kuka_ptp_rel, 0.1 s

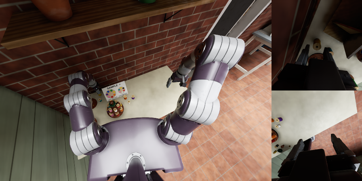R joints 25 15 24 105 0 36 -25, 385 -340 1132, 0 0 -100, 0 -100 0, 94. L joints 18 77 14 52 0 36 -71, 542 342 881, 0 1 -100, -80 -60 -1, 48. Torso joints 878. Base. Camera 11 -6 1738, 51 -5 -86, -10 -100 0

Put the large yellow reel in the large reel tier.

L: PTP_REL {A1 0.08, A2 0.62, A3 -0.02, A4 -0.37, A5 0.00, A6 -0.22, A7 -0.08}
